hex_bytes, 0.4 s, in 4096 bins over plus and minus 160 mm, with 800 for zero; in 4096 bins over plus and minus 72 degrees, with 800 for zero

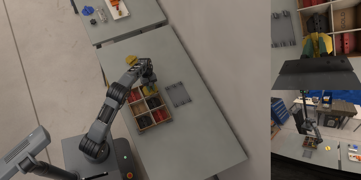R 125 1517 658, 25 81 -53, -91 1 -41, 20. Base. Camera 1613, 2 92 39, 100 -2 0

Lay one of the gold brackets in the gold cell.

77783480B7F6803809FFF800800800
